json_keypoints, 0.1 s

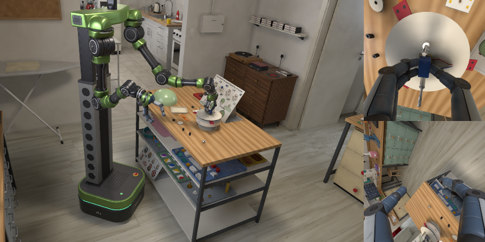R 505 -361 325, 62 -12 -78, -78 -1 -62, 72, tips 0 -45 145, 12 44 147, -12 44 147. L 704 263 135, -4 -8 -100, 59 80 -8, 15, tips 0 16 144, 12 -16 145, -12 -16 146. Base. Camera 1010 -1755 1093, -22 86 -47, 95 29 9
{"right": {"points": [431.0, -346.9, 418.3, 541.3, -361.0, 353.7, 469.1, -361.5, 296.4], "thumb": [0.0, -45.0, 145.1], "index": [11.5, 44.1, 146.6], "middle": [-11.5, 44.4, 146.8]}, "left": {"points": [708.0, 272.4, 255.0, 714.2, 277.4, 133.9, 693.4, 249.0, 136.9], "thumb": [0.0, 16.2, 143.7], "index": [11.5, -16.3, 145.1], "middle": [-11.5, -16.2, 145.5]}, "base": [0.0, 0.0, 0.000]}

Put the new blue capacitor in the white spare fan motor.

{"right": {"points": [430.5, -347.1, 418.2, 541.0, -361.1, 353.9, 468.5, -361.7, 296.2], "thumb": [0.0, -45.0, 145.2], "index": [11.5, 44.2, 146.5], "middle": [-11.5, 44.8, 146.8]}, "left": {"points": [708.7, 272.4, 257.3, 710.9, 271.9, 136.8, 697.9, 254.2, 138.7], "thumb": [0.0, 13.2, 142.7], "index": [11.5, -13.3, 144.1], "middle": [-11.5, -13.2, 144.5]}, "base": [-0.1, -0.1, 0.000]}
